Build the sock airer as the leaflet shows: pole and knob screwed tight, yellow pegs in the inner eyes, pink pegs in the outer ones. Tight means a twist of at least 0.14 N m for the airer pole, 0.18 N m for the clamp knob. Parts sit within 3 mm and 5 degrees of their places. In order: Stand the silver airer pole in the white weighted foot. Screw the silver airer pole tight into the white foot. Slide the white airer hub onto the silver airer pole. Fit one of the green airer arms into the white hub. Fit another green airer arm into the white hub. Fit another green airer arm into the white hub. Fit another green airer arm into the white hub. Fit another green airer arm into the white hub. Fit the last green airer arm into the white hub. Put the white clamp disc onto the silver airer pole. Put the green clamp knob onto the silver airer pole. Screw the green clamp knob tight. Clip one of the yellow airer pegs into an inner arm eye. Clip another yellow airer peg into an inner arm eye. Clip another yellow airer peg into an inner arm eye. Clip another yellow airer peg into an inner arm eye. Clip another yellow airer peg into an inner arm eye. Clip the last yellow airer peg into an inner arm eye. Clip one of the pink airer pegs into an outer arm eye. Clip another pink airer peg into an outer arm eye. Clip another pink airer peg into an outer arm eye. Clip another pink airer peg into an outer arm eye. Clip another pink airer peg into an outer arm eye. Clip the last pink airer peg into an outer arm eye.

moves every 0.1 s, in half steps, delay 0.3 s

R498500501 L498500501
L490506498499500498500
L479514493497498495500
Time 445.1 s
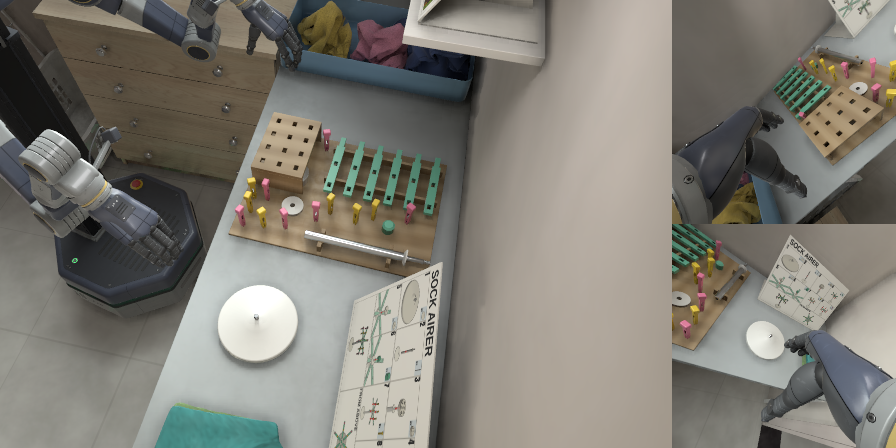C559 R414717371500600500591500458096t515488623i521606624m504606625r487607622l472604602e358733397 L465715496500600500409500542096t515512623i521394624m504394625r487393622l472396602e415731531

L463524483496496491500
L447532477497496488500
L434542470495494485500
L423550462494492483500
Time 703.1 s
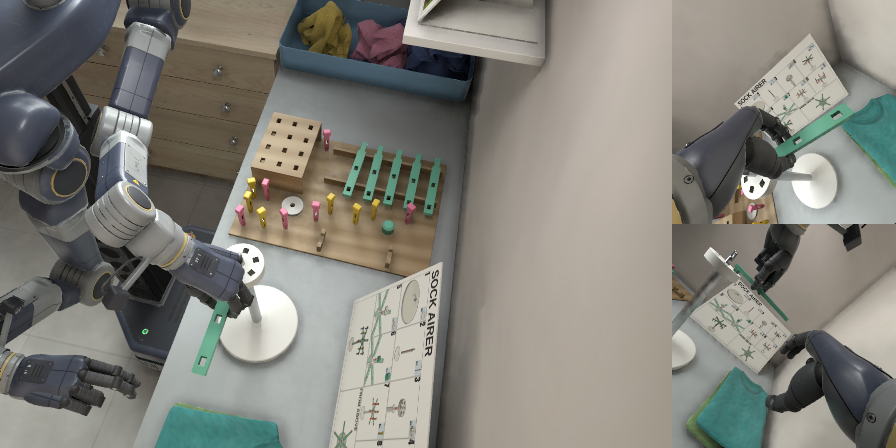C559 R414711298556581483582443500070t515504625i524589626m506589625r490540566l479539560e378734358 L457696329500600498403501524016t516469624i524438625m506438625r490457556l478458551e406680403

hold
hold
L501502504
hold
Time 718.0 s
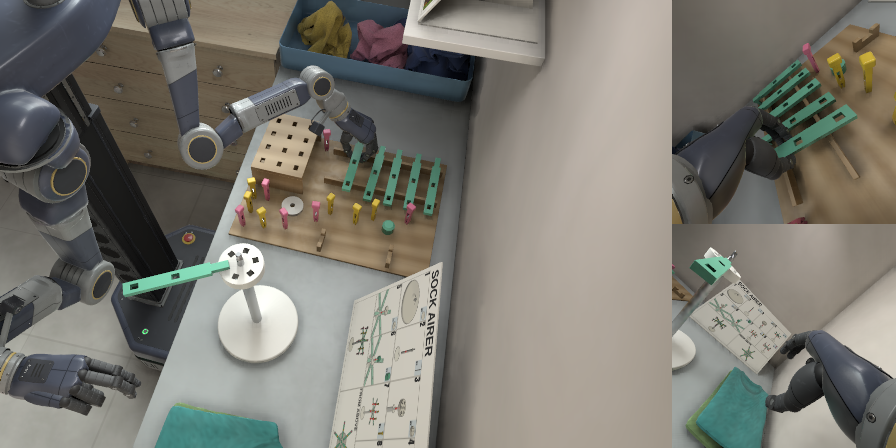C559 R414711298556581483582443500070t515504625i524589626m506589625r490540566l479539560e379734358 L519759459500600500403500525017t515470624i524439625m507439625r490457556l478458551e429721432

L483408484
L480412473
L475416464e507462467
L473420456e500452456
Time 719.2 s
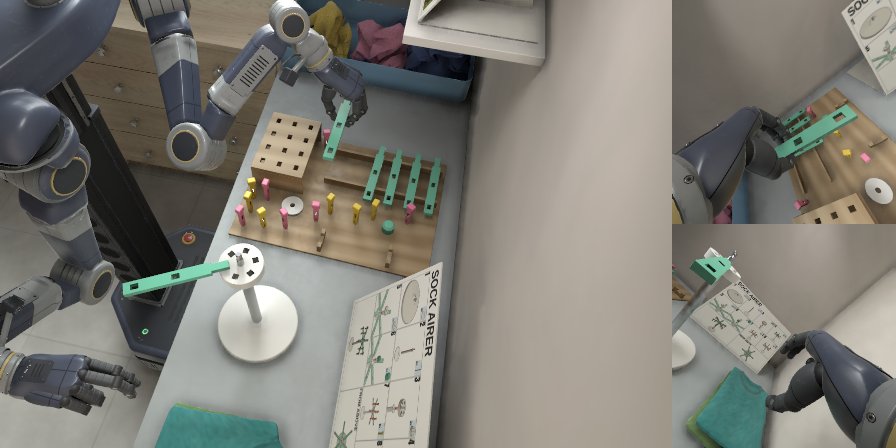C559 R414711298556581483582443500070t515504625i524589626m506589625r490540566l479539560e379734358 L507702438500600500403500525017t515470624i524439625m507439625r490457556l478458551e434699413

R498502501 L463466423
L459480416500502500500
L458488414
L460490412500502500500
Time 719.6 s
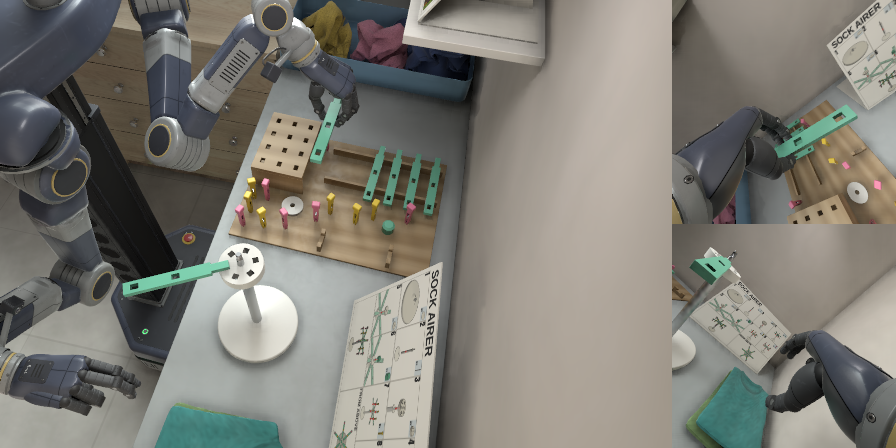C559 R414711298556581483582443500070t515504625i524589626m506589625r490540566l479539560e378734358 L500689424500600500403500526016t515470624i524439625m507439625r490457556l478458551e428689406

L464492411499504498500
L464492411t503479493
L462490411498502501500
L462488413498502501500
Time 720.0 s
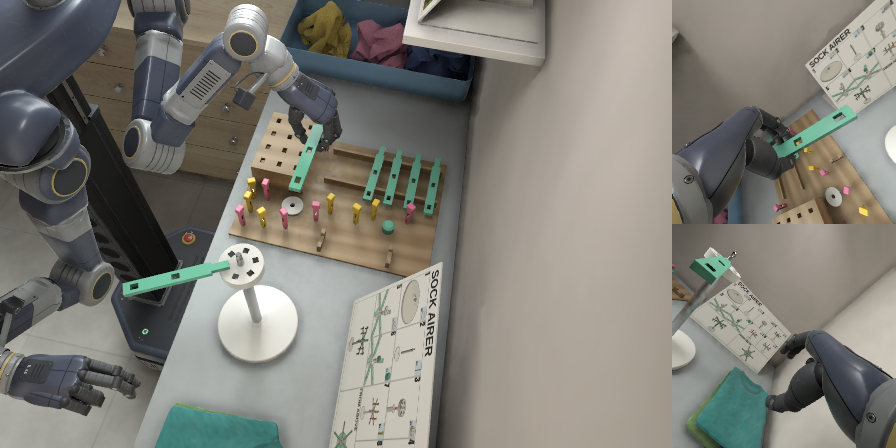C559 R414711298556581483582443500070t515504625i524589626m506589625r490540566l479539560e378734358 L492685405500600501404500527016t515470624i524439625m507439625r490457556l478458551e417690405

L463490415e470486498
L464494413498502499500
L466498412
L467500410
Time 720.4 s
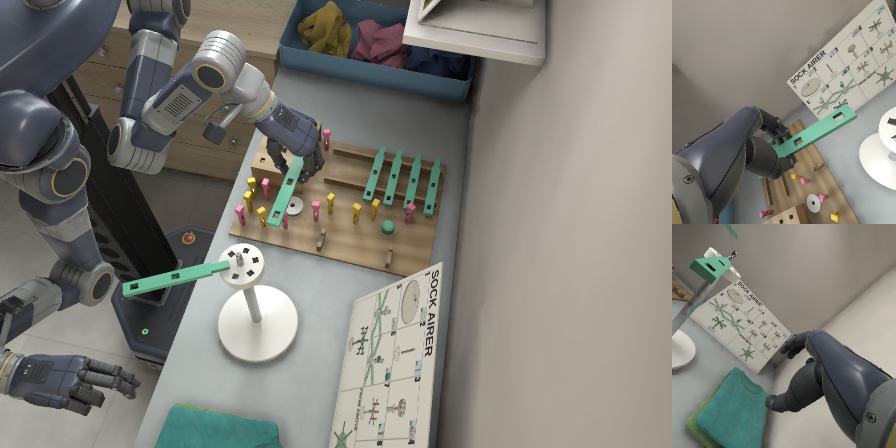C559 R414711298556581483582443500070t515504625i524589626m506589625r490540566l479539560e378734358 L484683385501600500404501528016t515470624i524439625m507439625r490457556l478458551e410690405

L469498407e489472491
L469500407
L469502409
L470502411
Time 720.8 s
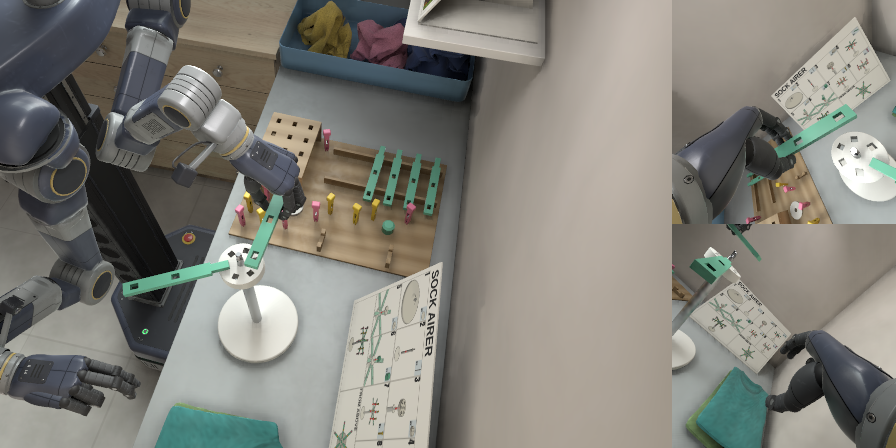C559 R414711298556581483582443500070t515504625i524589626m506589625r490540566l479539560e379734358 L476682364501600500404501529016t516470624i524439625m507439625r490457556l478458551e406686405

L470504411
L465506414
L458510421e507452490
L453524445
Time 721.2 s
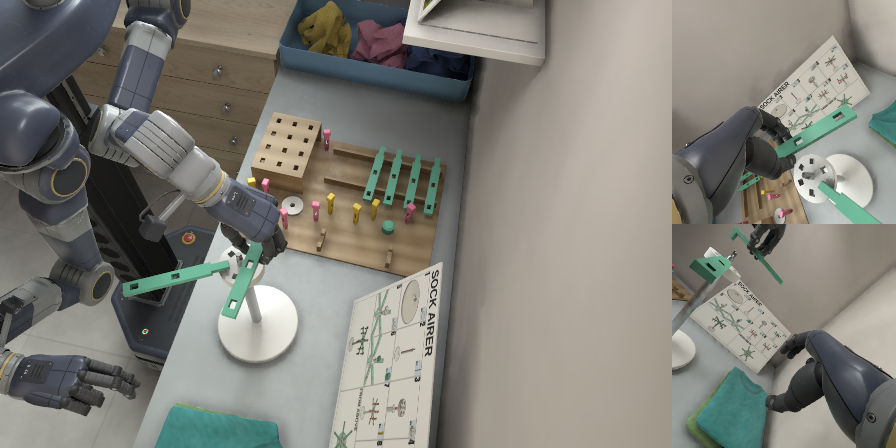C559 R414711298556581483582443500070t515504625i524589626m506589625r490540566l479539560e378734358 L469682343501600500404501529016t516470624i524439625m507439625r490457556l478458551e406679402

L452540472
L465544494e493534504
L480536504e504538505
L491522505
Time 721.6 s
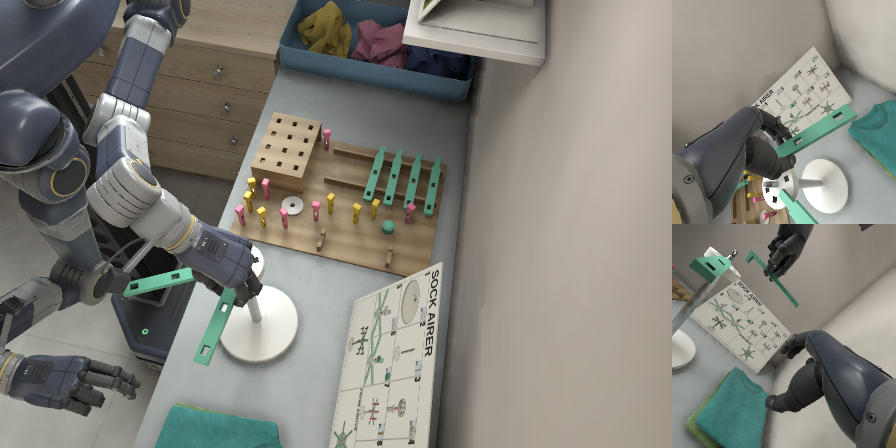C559 R414711298556581483582443500070t515504625i524589626m506589625r490540566l479539560e379734358 L460686328501600500404501529016t516470624i524439625m507439625r490457556l478458551e407671401

hold
hold
hold
hold
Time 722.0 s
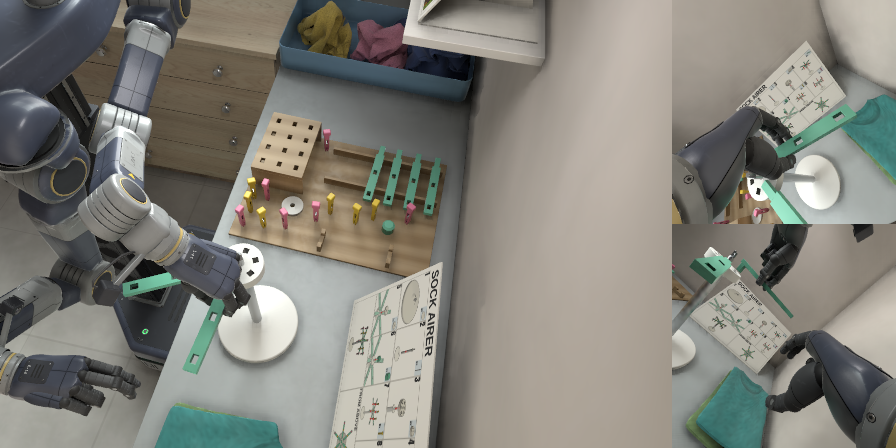C559 R414711298556581483582443500070t515504625i524589626m506589625r490540566l479539560e379734358 L456692328501600499404502529016t516470624i524439625m507439625r490457556l478458551e406678402

hold
L501500504
hold
L499500504
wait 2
L499502504
L500504506
